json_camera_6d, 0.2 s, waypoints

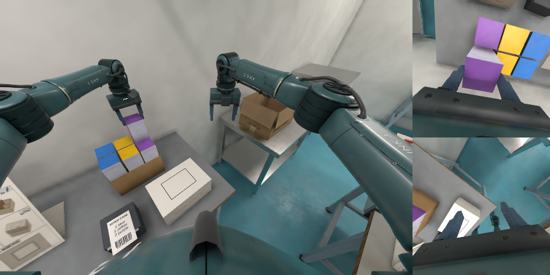R 70 -86 589, 0 75 67, 100 0 1, 82. L -328 -82 617, 0 75 66, -77 42 -48, 69. Base. Head 0 42. Camera 647, 0 -74 -67
{"right": {"position": [0.070, -0.086, 0.589], "rotation": [-0.009, -0.666, 0.746, 1.000, -0.004, 0.009], "gripper": 0.082}, "left": {"position": [-0.328, -0.082, 0.617], "rotation": [0.635, 0.515, -0.576, -0.772, 0.419, -0.477], "gripper": 0.069}, "base": [0.000, 0.000, 0.000], "head": [0.000, 0.731]}

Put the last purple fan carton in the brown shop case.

{"right": {"position": [0.070, -0.086, 0.589], "rotation": [-0.018, -0.661, 0.750, 1.000, -0.011, 0.015], "gripper": 0.082}, "left": {"position": [-0.328, -0.019, 0.670], "rotation": [0.646, 0.514, -0.565, -0.764, 0.423, -0.488], "gripper": 0.066}, "base": [0.000, 0.000, 0.000], "head": [0.002, 0.731]}
